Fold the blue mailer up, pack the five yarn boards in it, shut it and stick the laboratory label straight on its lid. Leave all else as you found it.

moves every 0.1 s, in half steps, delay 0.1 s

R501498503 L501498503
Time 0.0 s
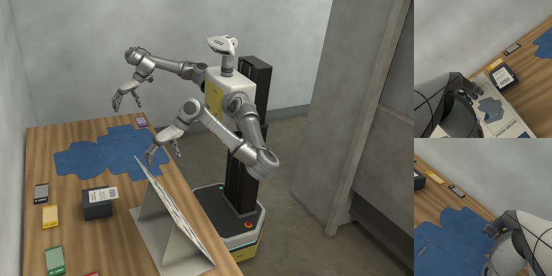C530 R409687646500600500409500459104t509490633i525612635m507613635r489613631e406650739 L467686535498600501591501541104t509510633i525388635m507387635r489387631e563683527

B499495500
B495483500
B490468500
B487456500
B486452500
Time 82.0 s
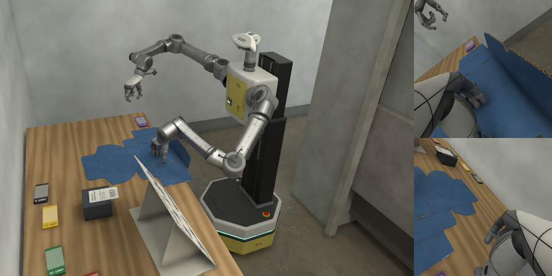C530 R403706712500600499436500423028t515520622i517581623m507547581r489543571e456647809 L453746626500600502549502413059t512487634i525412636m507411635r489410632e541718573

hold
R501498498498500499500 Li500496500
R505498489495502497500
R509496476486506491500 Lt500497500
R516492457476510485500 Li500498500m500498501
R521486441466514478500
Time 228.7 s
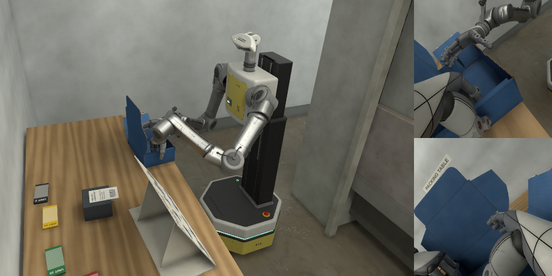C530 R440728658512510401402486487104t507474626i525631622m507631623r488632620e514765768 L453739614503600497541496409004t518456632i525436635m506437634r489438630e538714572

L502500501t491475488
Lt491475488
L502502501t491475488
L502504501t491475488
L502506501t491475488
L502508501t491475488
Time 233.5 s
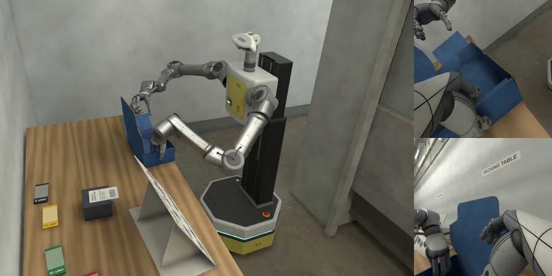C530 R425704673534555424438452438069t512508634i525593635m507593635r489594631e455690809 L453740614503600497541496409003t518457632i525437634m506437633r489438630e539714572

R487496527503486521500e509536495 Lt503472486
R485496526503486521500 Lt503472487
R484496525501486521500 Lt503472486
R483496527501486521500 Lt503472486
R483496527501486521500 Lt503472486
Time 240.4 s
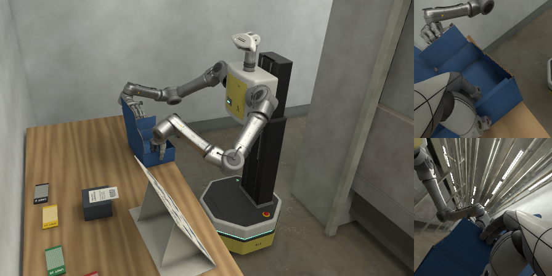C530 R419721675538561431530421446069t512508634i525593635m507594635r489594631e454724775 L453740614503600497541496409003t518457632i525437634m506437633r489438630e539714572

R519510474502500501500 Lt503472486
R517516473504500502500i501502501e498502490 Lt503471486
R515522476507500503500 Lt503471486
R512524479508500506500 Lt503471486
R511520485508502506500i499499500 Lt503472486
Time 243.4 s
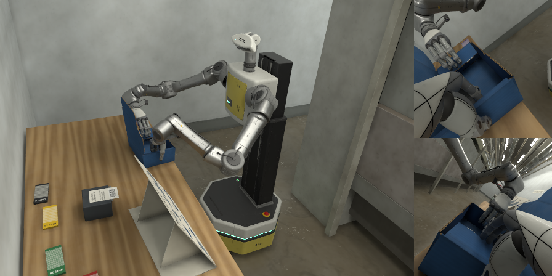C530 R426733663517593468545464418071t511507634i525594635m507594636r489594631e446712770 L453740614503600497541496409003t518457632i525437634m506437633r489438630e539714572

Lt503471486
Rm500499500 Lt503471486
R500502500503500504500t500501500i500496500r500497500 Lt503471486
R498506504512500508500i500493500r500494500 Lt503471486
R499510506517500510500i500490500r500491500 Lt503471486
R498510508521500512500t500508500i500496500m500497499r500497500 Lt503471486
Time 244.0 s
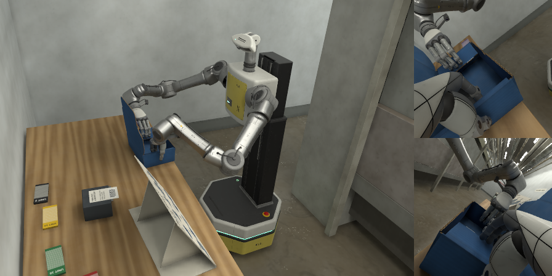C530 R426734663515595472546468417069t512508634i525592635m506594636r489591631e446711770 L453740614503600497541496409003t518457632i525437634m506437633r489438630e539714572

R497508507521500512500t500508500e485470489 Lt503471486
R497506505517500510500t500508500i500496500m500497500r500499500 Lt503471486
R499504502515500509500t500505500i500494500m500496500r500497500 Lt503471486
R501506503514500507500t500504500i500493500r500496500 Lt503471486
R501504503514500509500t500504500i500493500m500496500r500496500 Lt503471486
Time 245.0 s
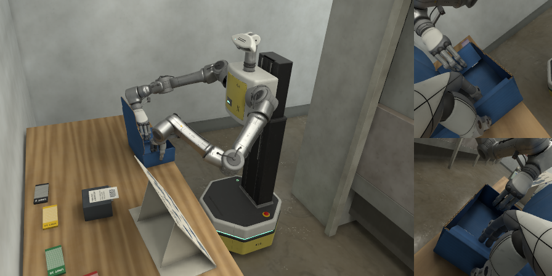C530 R425737665500600498549498413046t514522634i525584636m506585635r489581631e442702766 L453740614503600497541496409003t518457632i525436634m506437633r489438630e539714572

Rt500503500i500494500m500497500r500499500 Lt503471486
R499500502t500503500i500494500m500497500r500499500 Lt503471486
Rt500504500r500499500 Lt503471486
Rt500504499i499494499m500497499 Lt503471486
R502500501t500504499i499494499r500498500 Lt503471486
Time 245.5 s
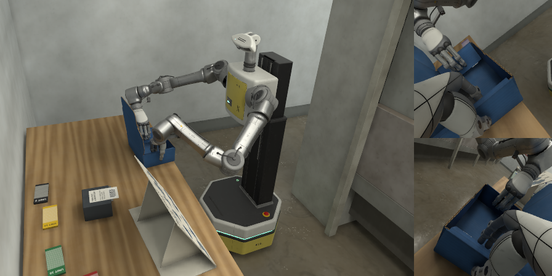C530 R424737665500600498548498413040t514525634i525581636m506581635r489579632e442702766 L453740614503600497541496409003t518457632i525437634m506437633r489438630e539714572

Rt500504499m500497500 Lt503471486
R501502503502500501500t500505499 Lt503471486
R500502504504500502500t500507499i500494499r500498499 Lt503471486
R499502506t500508499i500494499m500498500 Lt503471486
R499502506502500501500t500508499i500493499m500497499 Lt503471486
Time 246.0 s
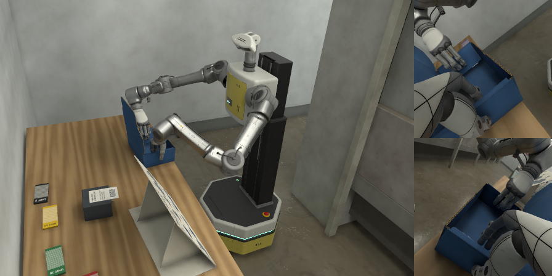C530 R424737666500600499548499413036t515526633i525578635m506579635r489577631e441702766 L453740614503600497541496409003t518457632i525437634m506437633r489438630e539714572

R499502506502500501500t499508499i499492499m500496499 Lt503471486
R499502506504498502500t499508498i499492499m500495499 Lt503471486
R500502504t499509498i499491499 Lt503471486
R500502504504500502500t499510497i500491498m500496499r500499500 Lt503471486
R500502504t499510498i500491498m500496500 Lt503471486
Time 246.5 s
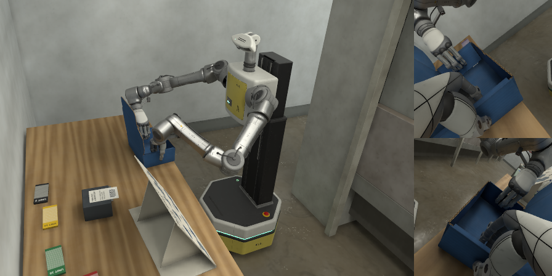C530 R424738667499600501549502413025t516532633i524574635m506574634r489575631e441701766 L453740614503600497541496409003t518457632i525437634m506437633r489438630e539714572

R499500506502500501500t498511498i499491498 Lt503471486
R499500506502500501500t498511497i499491498m500497500r500499500 Lt503471486
R500502504504500502500t498512496i499490497m500496499 Lt503471486
R498502504t498512496i499488497m500494499r500498500 Lt503471486
R499502506t498513496i499487497 Lt503471486
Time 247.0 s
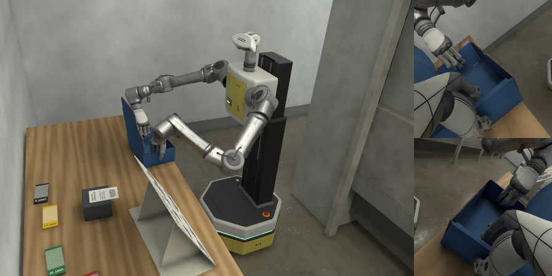C530 R423738668498600504549504413017t517537632i525570635m506571634r489574631e441701766 L453740614503600497541496409003t518457632i525437634m506437633r489438630e539714572

R499502506502500501500t498514495i499486496m500494498r500498500 Lt503471486
Rt498515495i499485496m500493498r500498500 Lt503471486
R498504504t497516494i498484495r500498500 Lt503471486m500507497
Rt497517494m500493497r500498500 Lt503471486
Rt497518493i498484495r500498500 Lt503471486
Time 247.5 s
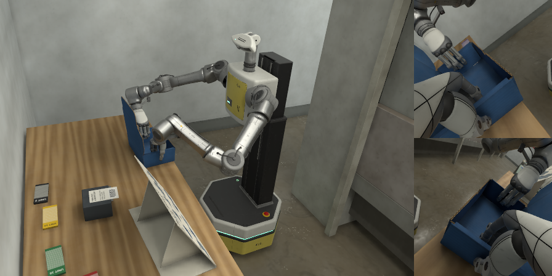C530 R423738668497600504549505413016t517538632i525570635m506571635r489571631e441700766 L453740614503600497541496409003t518456632i525436634m506437633r489438630e539714572

Rt497519493i498483494m500492497r500498500 Lt503471486
Rt497520492i498482494r500497499 Lt503471486
Rt497520492 Lt503471486
Rt497521491i498482494m500492497 Lt503471486
Rt497522491i498482494m500492497 Lt503471486
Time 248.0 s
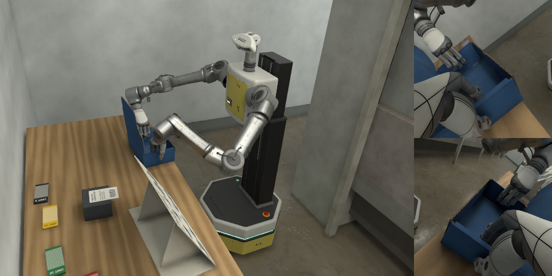C530 R423738669497600504549505413015t517538632i525569635m506570634r489569630e441700766 L453740614503600497541496409003t518456632i525436634m507437633r489438630e539714572

Rt497523491i498481494m500491497 Lt503471486
Rt497523490i498481493r500498500 Lt503471486
Rt496523490 Lt503471486
Rt497524490i497481493m499491497r500498500 Lt503471486
Rt496523490r500498500 Lt504471486
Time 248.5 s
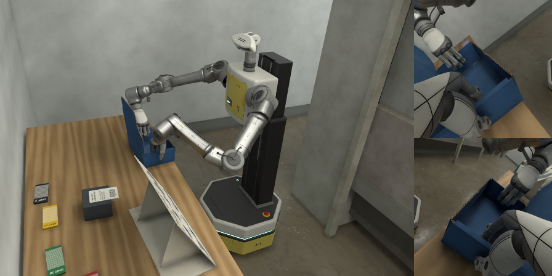C530 R423739669497600505549505413010t517540632i526566634m507567634r489567630e441700766 L453740614503600497541496409003t518457632i525436634m507437633r489438630e539714572

Rt496523490r500498500 Lt504471485
Rt496522491m500495499r500498500 Lt504471485
Rt495522491i497485495r500498500 Lt504471486i497516494
Rt495522490m500494498r500498500 Lt504471486
R503500499t495523490i497484494m500493497r500498500 Lt504471485
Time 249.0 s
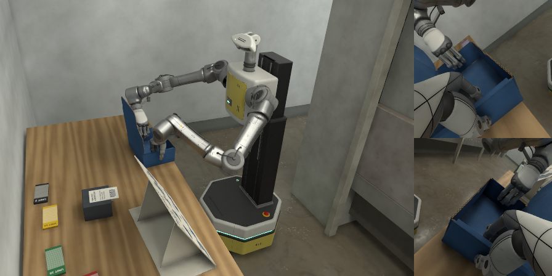C530 R423739669497600505549506413004t517543632i525563634m506563633r489564630e441700766 L453740614503600497541496409003t518456632i525436634m507437633r489438630e539714572

Rt495524490i498483494r500498499 Lt504471485
R503498499t494524490r500497499 Lt504471485
Rt494525489m499493497 Lt504471485
R503498499t494526488i497483493m499492497r500499500 Lt504471485
R503496499t494526488r500499500 Lt504471486m499507497
Rt494526488r500498500 Lt504471486
Rt493526488 Lt504471485
Rt493526488 Lt504471485
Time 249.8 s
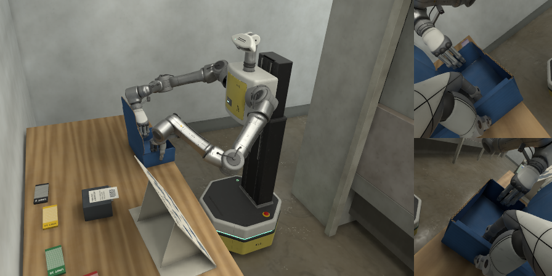C530 R423738669497600505549506413004t517541632i524561635m506562634r489562631e441700766 L453740614503600497541496409003t518456632i525436635m506437633r489438630e539714572

Rt493526488r500497499 Lt503471485
Rt492526488 Lt503471485
Rt492526488 Lt503471485
Rt492526488 Lt503471486
Rt492526488 Lt503471486
Rt492526488i498484493 Lt503471485
Rt492526488 Lt503471485
Rt492526488m500492496 Lt503471485
Rt492526488i497485494 Lt503471486
Rt492526488 Lt503471486
R502502501t492526488 Lt503471486
R502504501t492526488 Lt503471485r500502500
R502504501t492526488 Lt503471485
R502506501t492526488 Lt503471486r500503499
R502508501t492526488 Lt503471486
R500510500t492526488 Lt503471486
R500512500t492526488 Lt503471486
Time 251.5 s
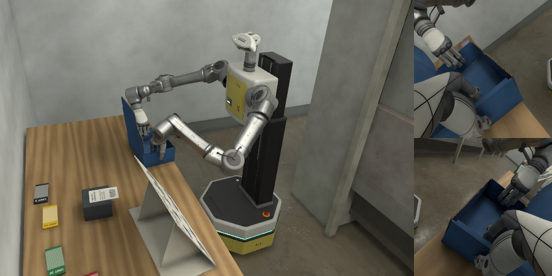C530 R423738669497600505549505413004t517541632i525561635m506562633r489562630e441700766 L453740614503600497541496409003t518456632i525436635m506437633r489438631e539714572

R500514500t492526488 Lt503471485
R499516502t492526488 Lt503471485
R501518503t492526488 Lt503471485
R499522502t492526488 Lt503471486
R499524502t503529486i497482492m500493497 Lt503472486
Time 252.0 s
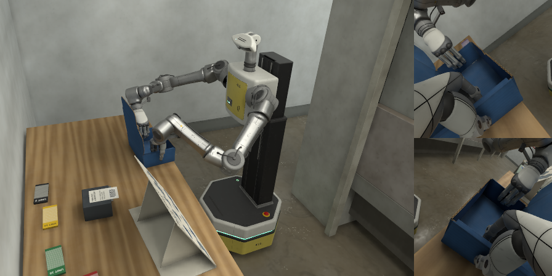C530 R423739669497600504549505413003t517542632i525561635m506561633r489562630e441701766 L453740614503600497541496409003t518456632i525436635m506437633r489438631e538714572

R501526503t503529487 Lt503471486
Rt503529487 Lt503471486
Rt503529487 Lt503471486
Rt503529487 Lt503471485
Rt503529487 Lt503471485
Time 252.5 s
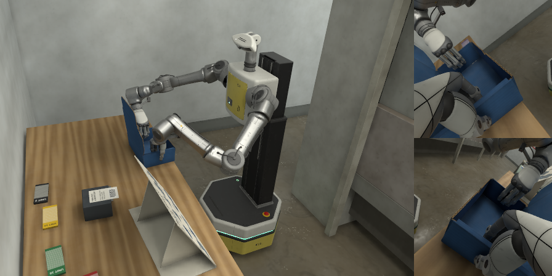C530 R423739669497600504549505413003t517542632i524561635m507561633r489561630e441701766 L453740614503600497541496409003t518456632i525436635m506437633r489438631e538714572

Rt503529487 Lt503471486
Rt503529487m499494498 Lt503471486
R501526503t503529487 Lt503471486
R499528502t503529487 Lt503471486
R499530502t503529487 Lt503471485
R499532502t503529487 Lt503471485
R499534502t503529487 Lt502471485
R499534502t503529487m500494498 Lt502471486
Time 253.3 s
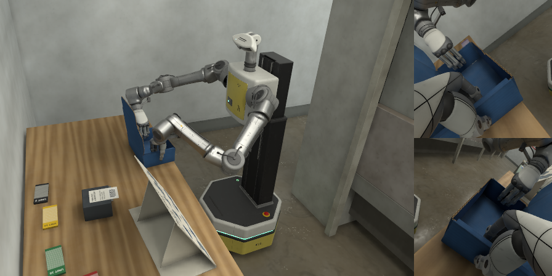C530 R423739669497600504549505413003t517541632i524560634m506561633r489561630e441701766 L453740614503600497541496409003t518456632i525436635m506437633r489438631e538714572

R501534503t503529487 Lt502472486
Rt503529486 Lt502472486
Rt503529486 Lt502471486
Rt503529486 Lt502471486
Rt503529487 Lt502471486
Rt503529487 Lt502471486 E500510
Rt503529487 Lt502471486 E500535
Rt503530487 Lt502471486 E500566
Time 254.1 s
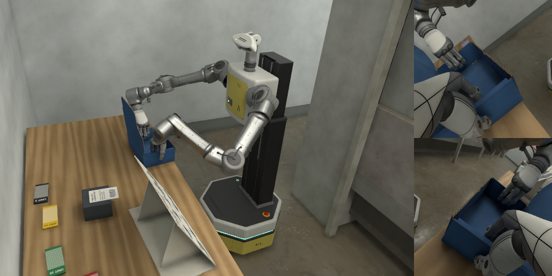C530 R423740669497600504549505413003t517541632i524560634m506561633r489561630e441701766 L453740614503600497541496409003t518456632i525436635m506437633r489438631e538714572

Rt503530486 Lt502471486 E500588
Rt503530486 Lt502471486 E500590
Rt503530486 Lt502471486 E500568
Rt503530486 Lt502471486
Rt503530486 Lt502471486
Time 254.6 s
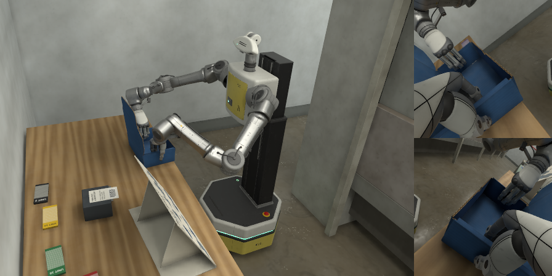C530 R423740669497600504549505413003t517541632i524560634m506561633r489561630e441701766 L453740614503600497541496409003t518456632i525436635m506437633r489438631e538714572

Rt503530486 Lt502471486
Rt503530486 Lt502471486
Rt503530486 Lt502471486
Rt503530486 Lt502471486
Rt503530486 Lt502471486
Rt503530486 Lt502471486 E500490
Rt503530486 Lt502471486 E500464
Rt503530486 Lt502471486 E500432
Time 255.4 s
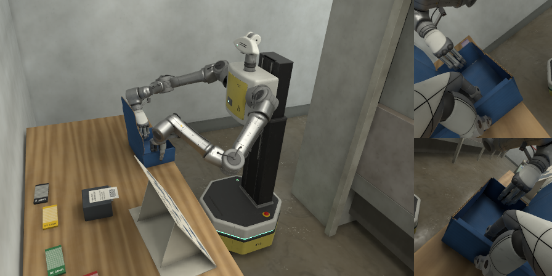C530 R423740669497600504549505413003t517541632i524560634m506561633r489561630e441701766 L453740614503600497541496409003t518456632i525436635m506437633r489438631e538714572

Rt503530486 Lt502471486 E500408
Rt503530486 Lt502471486 E500402
Rt503530486 Lt502471486 E500420
Rt503530486 Lt502471486 E500451
Rt503530486 Lt502471486
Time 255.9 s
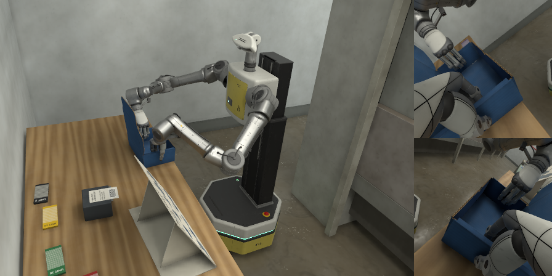C530 R423740669497600504549505413003t517541632i524560634m506561633r489561630e441701766 L453740614503600497541496409003t518456632i525436635m506437633r489438631e538714572

Rt503530486 Lt502471486
Rt503530486 Lt502471486
Rt503530486 Lt502471486
Rt503530486 Lt502471486
Rt503530486 Lt502471486
R501526503t503530486 L502508501t501471486
R501518503t503530486 L502506501t501471486
R501510503t503530486 L502502501t501471486
R501502503t503530486 L502498501t501471486
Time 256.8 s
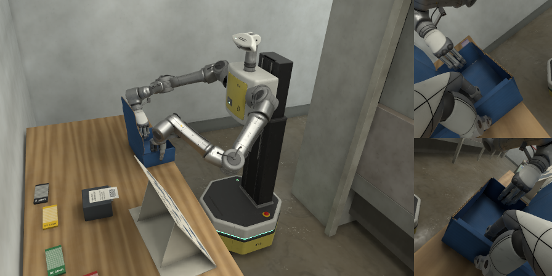C530 R423740669497600504549505413003t517541632i524560634m506561633r489561630e441701766 L453740614503600497541496409004t518456633i525436635m506437633r489438631e538714572

R501496503t503530487 L500496500t501472486
R503494504500502500500t503529486r500497499 L500492500500502500500t501472485
R507490503500506500500t503529486 L498490499500504500500t501472486
R509488504500508500500t503529486m499493497 L498488499500506500500t501472486
R511488505500508500500t503529486 L496486500500508500500t501472486
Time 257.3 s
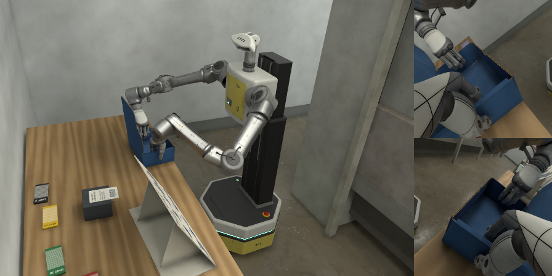C530 R423739669498600505547505412004t517541633i524561635m507562634r489562631e441701767 L453739614503600497540496408004t518456632i525436635m506437634r489438631e538713572

R509488504500506500500t503529486 L494486499499508502500t501472486
R507490503500506500500t503529486m500493497 L495490497t501472486
R505492503t503529486 L498492499500504500500t501472486
R504496502502504501500t503529486 L500494500t501472486
Rt503529486 Lt501472486
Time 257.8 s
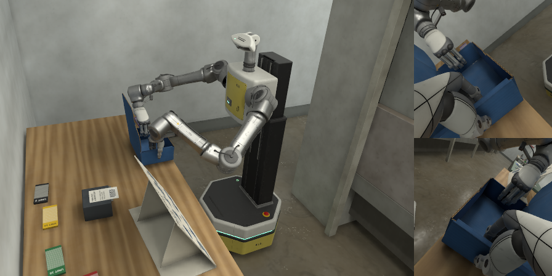C530 R425736670498600505542505410004t517541633i524561635m506561634r489561631e441700769 L451736613503600497534496406004t518456632i525436635m506437634r489438631e535711572

R504498502t503529486 Lt501472486
Rt503529486 Lt501472486
Rt503529486 Lt501472486
Rt503529486 Lt501472486
Rt503529486 Lt501472486
Rt503529486 L503500499t501472486
Rt503529486 Lt501472486
Rt503529486 Lt501472486
Rt503529486 Lt501472486
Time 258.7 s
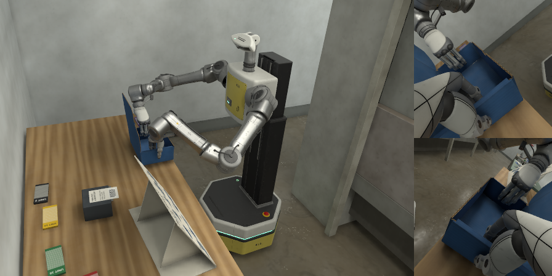C530 R425736670498600505542506409004t517541633i524561635m506562634r489562631e441700769 L451736613503600497534496406004t518456632i525436635m506437634r489438631e535711572

Rt503529486 Lt501472486
Rt503529486 Lt501472486
Rt503529486 Lt501472486 B503495500
Rt503529486 Lt501472486 B509486500
Rt503529486 L498500504498500499500t500472486 B516474500
R495502506498500499500t503529486 Lt500472486 B523463500
R495502506t503529486 L496498505t500472486 B528454500
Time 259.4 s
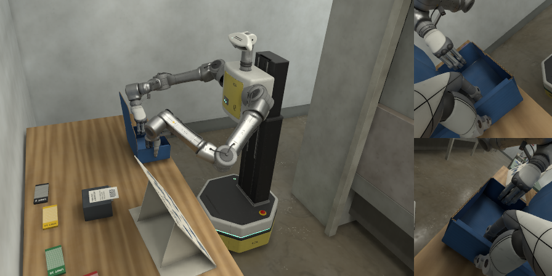C530 R418736674498600506542506409004t517541633i524561635m506561634r489561631e436700773 L444736618503600497534496406004t518456632i525436635m506437634r489438631e530711576

Rt503529486 Lt500472486 B532449500
Rt503529486 Lt500472486 B533447500
Rt503529486 Lt500472486 B533447501
Rt503529486 Lt500472486 B530451501
Rt503529486 Lt500472486 B526457500
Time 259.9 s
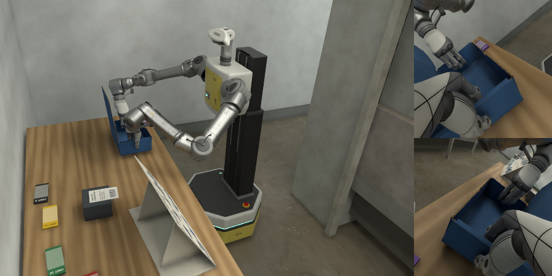C530 R392736692498600505542505409004t517541633i524561635m506562634r489562631e411700790 L418736635503600497534496406004t518456632i525436635m506437634r489438631e504710592

Rt503529486 Lt500472486 B521466499
Rt503529486 Lt500472486 B514478500
Rt503529486m500492496 L506498496t500472486 B507490500
Rt503529486 Lt500472486
Rt503529486 Lt500472486
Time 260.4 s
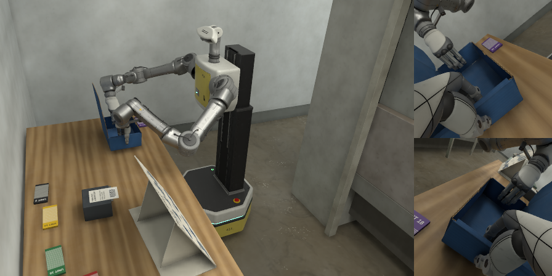C530 R379736700498600505542505409004t517541633i524561635m506561634r489562631e396700800 L405736644503600496534495406004t518456632i525436635m506437634r489438631e489710602

Rt503529486 Lt500472486
Rt503529486 Lt500472486
Rt503529486 Lt500472486
Rt503529486 Lt500472486
Rt503529486 Lt500472486
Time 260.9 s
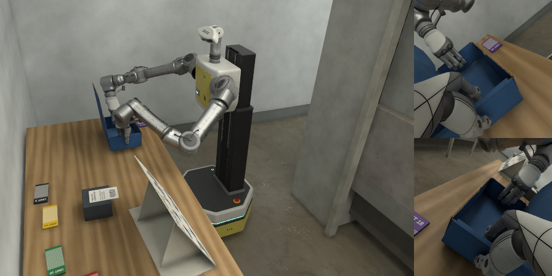C530 R379736700498600505542505409004t517541633i524561635m507561634r489562631e396700800 L405736643503600497534496406004t518456632i525436635m506437634r489438631e489710602

Rt503529486 Lt500472486
Rt503529486 Lt500472486
Rt503529486 Lt500472486
R502500501t503529486 L502500501t500473486
R502504501t503529486 L502506501t500473486
R501510503t503529486 L502510501t500472486
R501512503t503529486 L502512501t500472486
